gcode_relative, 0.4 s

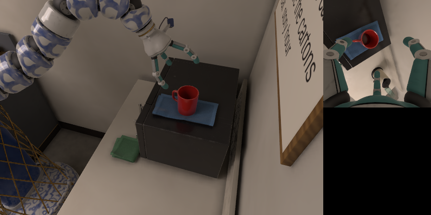R 952 216 484, 54 11 -83, 57 -77 27, 127, tips 0 -71 147, 63 36 147, -61 35 147. Camera 1097 -371 946, -22 65 -73, 95 30 -1

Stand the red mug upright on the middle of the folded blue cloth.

M2
